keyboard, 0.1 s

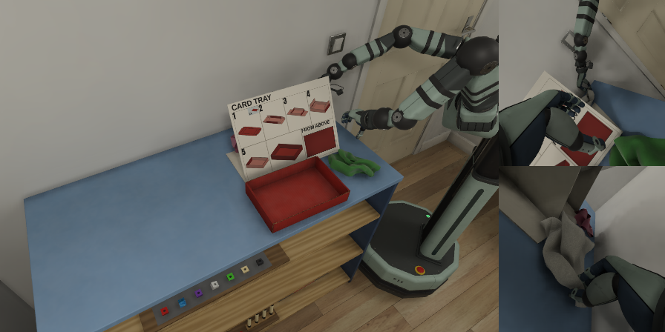R 264 891 1262, -13 99 -4, -94 -14 -31, 1, tips 13 28 105, 18 43 106, 4 39 106, -10 38 102. L 382 760 955, -8 97 25, 31 26 -91, 62, tips 12 -2 105, 18 -76 105, 3 -76 105, -11 -76 102. Base. Camera 911, 0 71 71, 100 0 0

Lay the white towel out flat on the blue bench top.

R> d3 r7 x1
